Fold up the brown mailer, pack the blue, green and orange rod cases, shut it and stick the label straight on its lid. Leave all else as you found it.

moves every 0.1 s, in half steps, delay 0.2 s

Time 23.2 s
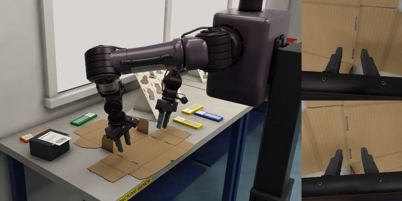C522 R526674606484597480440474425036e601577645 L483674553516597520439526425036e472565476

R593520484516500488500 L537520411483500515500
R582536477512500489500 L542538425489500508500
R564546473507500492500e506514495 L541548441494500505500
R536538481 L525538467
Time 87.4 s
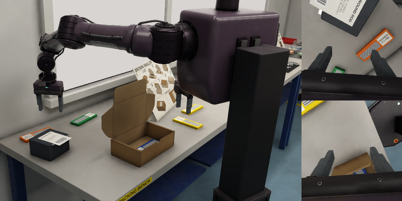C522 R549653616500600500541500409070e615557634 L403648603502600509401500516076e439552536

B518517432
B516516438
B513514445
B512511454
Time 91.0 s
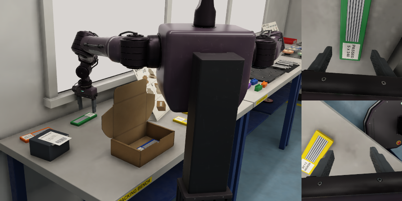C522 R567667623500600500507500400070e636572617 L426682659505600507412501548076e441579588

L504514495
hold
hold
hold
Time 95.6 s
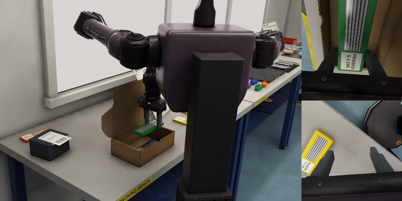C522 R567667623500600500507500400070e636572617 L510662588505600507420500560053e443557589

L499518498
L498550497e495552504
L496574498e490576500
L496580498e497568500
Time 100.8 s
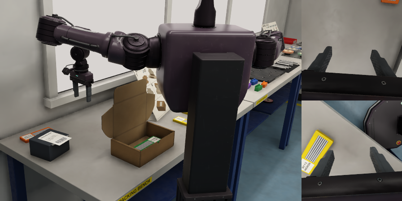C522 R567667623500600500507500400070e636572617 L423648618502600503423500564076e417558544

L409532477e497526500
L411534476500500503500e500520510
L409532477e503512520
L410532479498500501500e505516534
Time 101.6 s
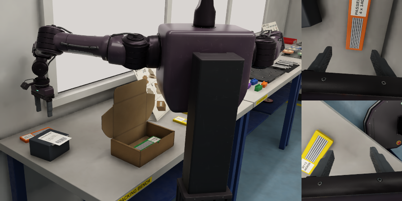C522 R567667623500600500507500400070e636572617 L382664609501600500424501565076e418566549

hold
hold
hold
L504500499
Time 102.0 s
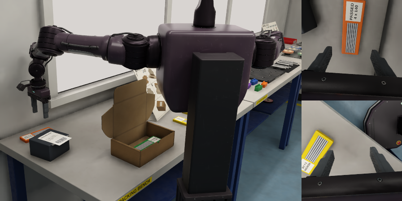C522 R567667623500600500507500400070e636572617 L382663609500600500424500565076e418566549

hold
hold
hold
L503534498
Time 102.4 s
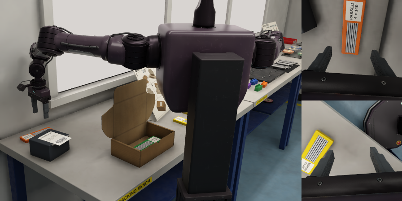C522 R567667623500600500507500400070e636572617 L382664609500600500424500565076e418566549

L504574495
L502590496
L502584499500500500464
L503560498
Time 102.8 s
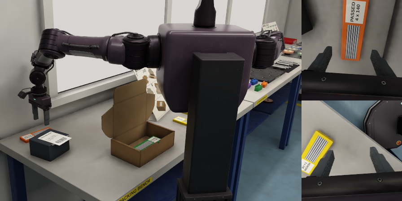C522 R567667623500600500507500400070e636572617 L382677608500600500424500565076e419571553

L503534498
L505514496
hold
hold
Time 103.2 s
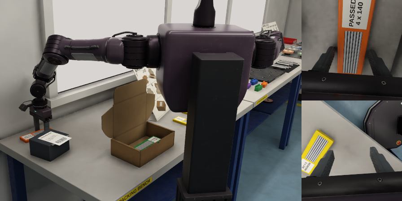C522 R567667623500600500507500400070e636572617 L383687608500600500424500565054e420575557

hold
L502496499
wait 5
L503494498
hold
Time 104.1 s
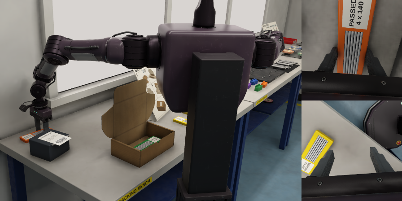C522 R567667623500600500507500400070e636572617 L383687609500600500424500565053e420575557

hold
hold
L520458503
L540420508
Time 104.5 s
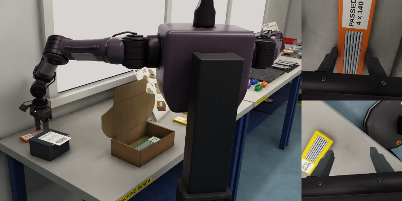C522 R567667623500600500507500400070e636572617 L383686608500600499424501565053e420575557

L557410510502500499500
L571420510
L579426509
R502500499 L579430509499498498500
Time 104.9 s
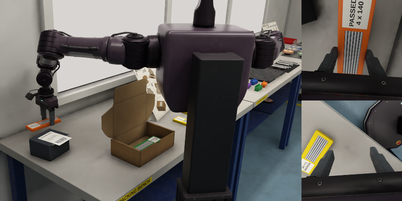C522 R567667623500600500507500400070e636572617 L394670611500600501424500565053e417568547

L581432505
L583432501500500497500
L580432498
L579434497
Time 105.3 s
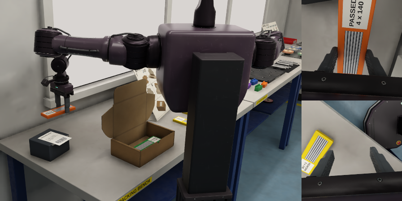C522 R567667623500600500507499400070e636572617 L411655613501600501424500564053e416566541

L574440496499498498500e503482508
L565446494e504464509
L565446494e507452512
L573442491499500498500e508448511
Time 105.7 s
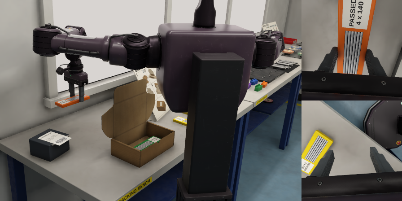C522 R567667623500600500507500400070e636572617 L427642612502600501423501564053e416561540

L579436487e511444512
L583434484e514440512
L584434483499498498500e515440511
L584436483e519446516
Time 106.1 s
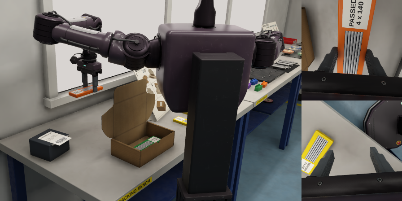C522 R567667623500600500507500400070e636572617 L444628610502600501423501564053e418550540

L584440483e520450520
L586444482499500498500e521452522
L589446482e523454525
L593448482499500498500e528454529
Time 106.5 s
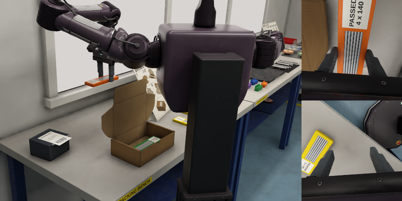C522 R567667623500600500507500400070e636572617 L462615606502600500422501563053e422539543

L597454481e534452532
L600462481498500497500e537452537
L602474480498500497500e539456540
L603488482497500500500
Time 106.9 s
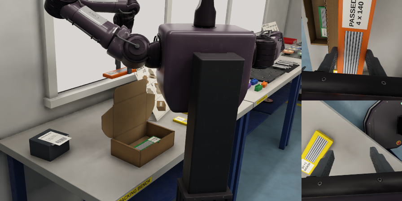C522 R567667623500600500507500400070e636572617 L485605602502600500422502562053e429529549

L601506483497498500500
L599526487
L591548488499500498500e551490574
L576566489499500498500e553500575
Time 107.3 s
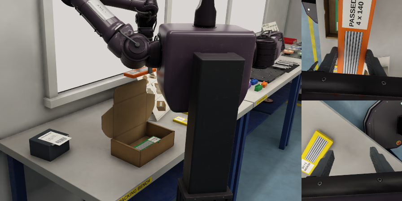C522 R568667623500600500507500400070e636572617 L503607599501600498421502561053e439522561

L559580489499500498500e548516576
L542592487e543530575
L528598484502500499500e536538570
L513598483e530546562
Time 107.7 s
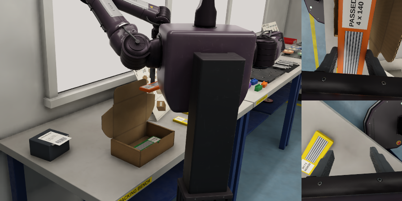C522 R568667623500600500507500400070e636572617 L516624597500600497420502561053e450524577

L499598478502500499500e519552553
L487596472e511556542
L475592466502500499500e494568532
L464586462503500500500e465592523
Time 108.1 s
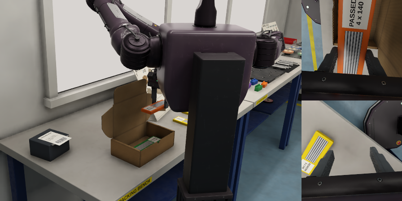C522 R568667623500600500507500400070e636572617 L516647593500600499420501560053e455534589

L464568464503500500500e454594509
L479534478e472552498
hold
hold
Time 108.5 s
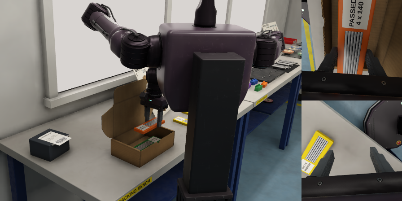C522 R567667623500600500507500400070e636572617 L509661586500600500420500560053e448551592

hold
hold
hold
L497502500
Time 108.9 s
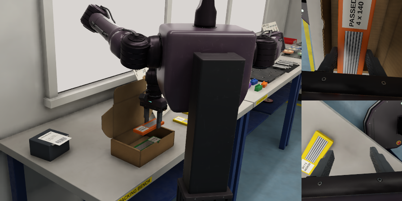C522 R568667623500600500507500400070e636572617 L509661587500600500420500560053e448551592

L497502500
hold
hold
L500528497e494540505
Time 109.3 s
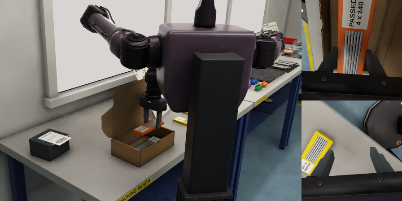C522 R568667623500600500507500400070e636572617 L509661587500600500420500560053e448551592

L500558497e485580506
L498566497e488586504
L495564496500500500517
L498550494
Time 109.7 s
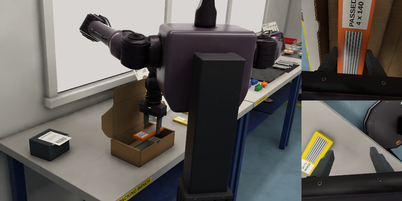C522 R568667623500600500507500400070e636572617 L509672587500600500420500560053e446564593

L502530496
L502512499
L499502498
hold
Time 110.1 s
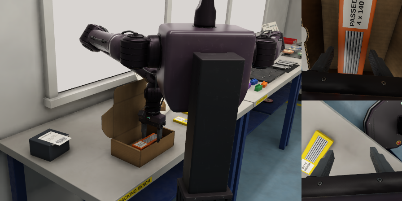C522 R568667623500600500507500400070e636572617 L509680586500600500420500560070e447570593

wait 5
L500500497
hold
L500498497
L500498497
hold
